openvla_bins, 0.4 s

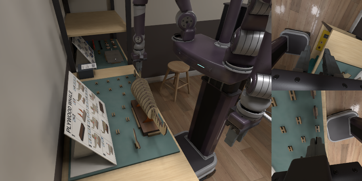R 22 -143 1161, 1 81 59, 94 -21 27, 4. L 334 166 576, 0 80 60, -90 26 -35, 32. Base. Camera 708, -1 -80 -59

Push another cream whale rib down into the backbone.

133 125 58 127 86 97 0 128 128 128 128 128 128 86 128 128 128
